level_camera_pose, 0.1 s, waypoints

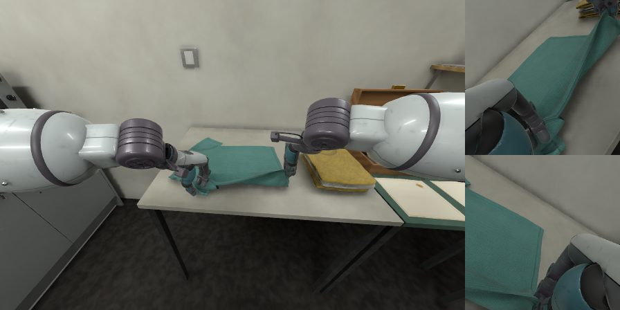R 198 356 412, 0 100 -1, 21 1 98, 0, tips 20 54 154, 29 69 156, 6 59 154. L -117 389 369, 0 100 1, -45 0 -89, 25, tips 21 -36 153, 30 -80 155, 6 -81 154. Base. Head 3 35. Camera 443, 0 58 82, 100 0 0
R550589353500600499521501598000t500500500i500500500m500500500 L471597342500600501455500411025t500500500i500500500m500500500 B500500500 E500500

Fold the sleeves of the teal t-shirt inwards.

R550589353500600500521500598000t505534485i500474489m501493495 L471600342500600501455500411025 E501501
